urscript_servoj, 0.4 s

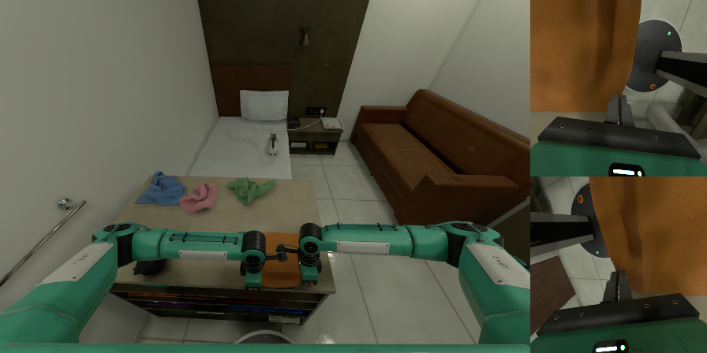R joints 57 40 -97 115 75 -80 -11, 343 -137 818, -34 1 -94, 94 -4 -34, 3. L joints 53 25 -93 114 61 -87 -3, 346 36 818, -17 1 -99, -98 4 17, 3. Torso joints 722. Base. Head 0 42. Camera 138 0 1520, 74 0 -67, 0 -100 0
servoj([1.0023, 0.6947, -1.6860, 2.0109, 1.3067, -1.4016, -0.1854]) # right
rq_move(247) # right
servoj([0.9248, 0.4404, -1.6266, 1.9821, 1.0672, -1.5226, -0.0452]) # left
rq_move(247) # left
set_torso([0.722])
set_base([0.000, 0.000, 0.0000])
set_head([0.0015, 0.7340])

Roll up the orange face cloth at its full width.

servoj([0.9997, 0.6938, -1.6876, 2.0080, 1.3036, -1.3989, -0.1867]) # right
rq_move(240) # right
servoj([0.9327, 0.4261, -1.5917, 1.8769, 1.2679, -1.5340, -0.1521]) # left
rq_move(255) # left
set_torso([0.724])
set_head([0.0032, 0.7338])
